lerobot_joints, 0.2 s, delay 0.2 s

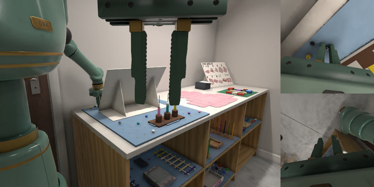R joints 23 6 -19 99 119 164 34, 416 -168 1102, 0 0 -100, -100 -8 0, 26. L joints -31 28 29 51 63 -47 42, -13 614 822, 1 13 -99, 100 -8 0, 13. Torso joints 597. Base. Camera 430 -345 1142, -18 96 -23, 98 18 0
{"right_j1.pos": 22.8, "right_j2.pos": 5.8, "right_j3.pos": -19.1, "right_j4.pos": 99.0, "right_j5.pos": 119.4, "right_j6.pos": 164.2, "right_j7.pos": 33.5, "right_grip.pos": 23, "left_j1.pos": -31.4, "left_j2.pos": 28.3, "left_j3.pos": 28.8, "left_j4.pos": 50.6, "left_j5.pos": 63.3, "left_j6.pos": -46.8, "left_j7.pos": 42.0, "left_grip.pos": 11, "t1.pos": 596.5, "forward.pos": 0.0, "left.pos": 0.0, "turn_left.pos": 0.0}

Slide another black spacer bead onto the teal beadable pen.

{"right_j1.pos": 22.8, "right_j2.pos": 5.9, "right_j3.pos": -19.1, "right_j4.pos": 99.1, "right_j5.pos": 119.4, "right_j6.pos": 164.2, "right_j7.pos": 33.5, "right_grip.pos": 23, "left_j1.pos": -34.9, "left_j2.pos": 27.4, "left_j3.pos": 29.5, "left_j4.pos": 57.0, "left_j5.pos": 62.0, "left_j6.pos": -49.0, "left_j7.pos": 46.8, "left_grip.pos": 9, "t1.pos": 596.5, "forward.pos": 0.0, "left.pos": 0.2, "turn_left.pos": 0.0}
